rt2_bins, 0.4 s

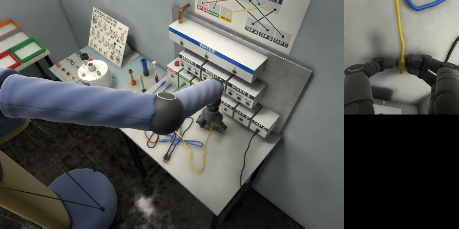R 856 -484 810, 9 3 -100, -36 93 0, 27, tips 0 -26 159, 15 24 160, -15 23 160. Base. Camera 254 -969 1961, 35 49 -80, 76 -64 -6

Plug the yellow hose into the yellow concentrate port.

0 127 128 125 128 128 128 211 128 128 128 128 128 128 128 128 128 128 128 128
